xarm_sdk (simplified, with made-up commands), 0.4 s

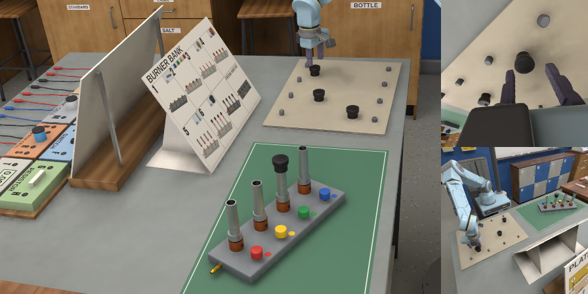R 602 -244 62, 0 0 -100, -42 -91 0, 47. Base. Camera 257 1522 860, 31 -80 -52, -95 -30 -11
arm.set_servo_cartesian([602.4, -243.6, 62.0, 179.9, 0.0, -25.1])
arm.set_gripper_position(558)
base.move(0.0, 0.0, 0.0)

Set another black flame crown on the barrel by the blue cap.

arm.set_servo_cartesian([601.9, -241.3, 51.3, 180.0, -0.1, -25.1])
